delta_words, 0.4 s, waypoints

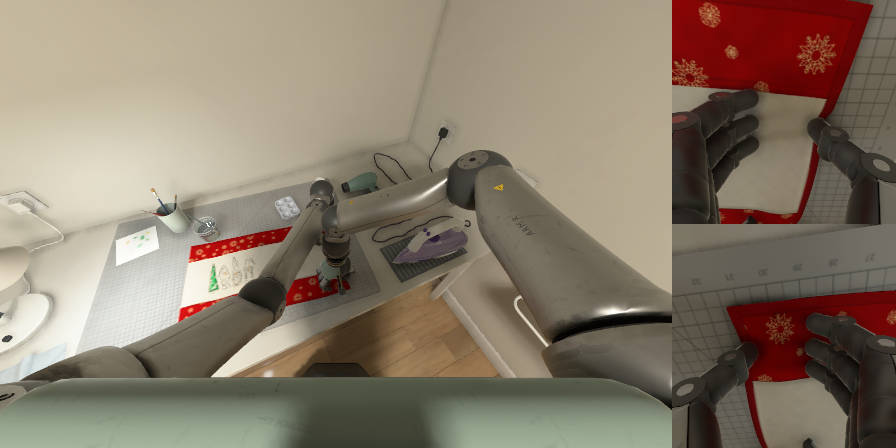R -1 715 319, -1 100 1, -96 0 -27, 39, tips 0 -31 145, 23 27 146, 0 25 147, -23 26 147. L -43 716 498, 0 100 0, 97 0 26, 40, tips 0 29 145, 23 -29 146, 0 -29 146, -23 -29 146. Base. Head 0 52. Camera 1488, 0 79 62, 100 0 0

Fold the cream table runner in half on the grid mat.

R right 2 down 6 tipaway 0 close 7t500500499i500494500m500494500r500493500 L down 6 near 1 tipaway 0 close 21t500492500i500505500m500505500r500506500 B500500500 E499500
